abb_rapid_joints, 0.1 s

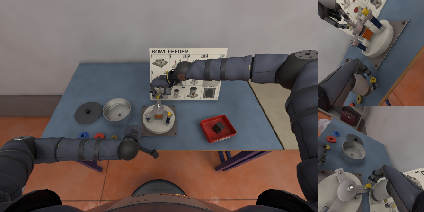R joints 88 24 -112 87 85 -30 6, 561 3 144, 0 1 -100, 49 87 1, 9, tips 16 34 124, 23 59 125, 6 57 125, -10 43 56, -22 42 50. L joints 39 38 -93 121 -2 -89 72, 377 124 25, 6 28 -96, -98 22 0, 5, tips 16 -32 124, 15 -61 126, 7 -44 68, -10 -42 60, -22 -41 55. Torso joints 799. Base. Head 0 55. Camera 123 0 679, 57 0 -82, 0 -100 0
T_ROB_R: MoveAbsJ [88.0,24.2,-112.2,87.5,85.4,-29.6,6.0], vmax, fine, tool0;
T_ROB_R: g_MoveTo 8.5;
T_ROB_R: Set_thumb [15.6,34.4,124.4];
T_ROB_R: Set_index [23.3,58.8,125.2];
T_ROB_R: Set_middle [5.7,57.1,124.9];
T_ROB_R: Set_ring [-9.7,42.6,55.7];
T_ROB_R: Set_little [-21.9,41.9,50.4];
T_ROB_L: MoveAbsJ [39.5,37.7,-92.9,121.3,-1.6,-88.9,72.2], vmax, fine, tool0;
T_ROB_L: g_MoveTo 5.0;
T_ROB_L: Set_thumb [15.7,-32.3,124.1];
T_ROB_L: Set_index [15.4,-60.9,125.5];
T_ROB_L: Set_middle [6.9,-43.6,67.6];
T_ROB_L: Set_ring [-10.1,-41.5,60.5];
T_ROB_L: Set_little [-21.5,-40.6,54.6];
Set_torso [798.6];
Set_base [0.0,0.0,0.0];
Set_head [-0.1,54.9];

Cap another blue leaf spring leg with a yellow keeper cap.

T_ROB_R: MoveAbsJ [88.1,24.3,-112.3,87.5,85.3,-29.6,6.2], vmax, fine, tool0;
T_ROB_R: g_MoveTo 0.0;
T_ROB_R: Set_thumb [15.7,51.0,119.2];
T_ROB_R: Set_index [22.3,51.4,122.4];
T_ROB_R: Set_middle [5.4,48.3,120.4];
T_ROB_R: Set_ring [-10.0,42.5,55.8];
T_ROB_R: Set_little [-21.4,41.5,50.6];
T_ROB_L: MoveAbsJ [39.7,32.2,-95.3,118.1,-4.5,-98.3,68.6], vmax, fine, tool0;
T_ROB_L: g_MoveTo 0.0;
T_ROB_L: Set_thumb [16.0,-36.4,123.1];
T_ROB_L: Set_index [15.5,-56.6,124.4];
T_ROB_L: Set_middle [6.8,-43.6,67.8];
T_ROB_L: Set_ring [-10.4,-41.6,60.3];
T_ROB_L: Set_little [-21.2,-40.6,54.6];
Set_base [-0.1,0.0,0.0];
